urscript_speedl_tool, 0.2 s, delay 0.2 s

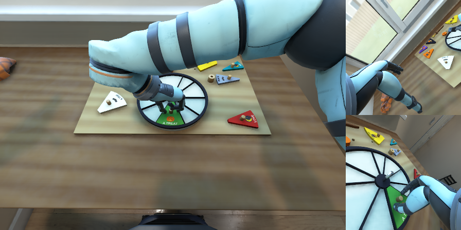R -4 331 230, 0 100 0, 99 0 12, 15, tips 13 20 104, 13 60 105, 6 36 61. L -362 111 184, 0 100 0, 0 0 -100, 81, tips 13 10 103, 18 -89 104, 3 -90 105. Base. Head 0 35. Camera 1152, 0 84 54, 100 0 0

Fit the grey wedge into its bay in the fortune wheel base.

speedl(in_tool([0.001, -0.003, -0.042, 0.00, 0.00, 0.00]), a=5) # right
rq_move(204) # right
set_thumb([0.000, 0.000, 0.000]) # right
set_index([0.000, 0.005, 0.001]) # right
set_middle([0.000, 0.000, 0.000]) # right
speedl(in_tool([0.000, 0.000, 0.000, 0.00, 0.00, 0.00]), a=5) # left
rq_move(0) # left
set_thumb([0.000, 0.000, 0.000]) # left
set_index([0.000, 0.000, 0.000]) # left
set_middle([0.000, 0.000, 0.000]) # left
set_base([0.000, 0.000, 0.00])
set_head([0.00, 0.00])
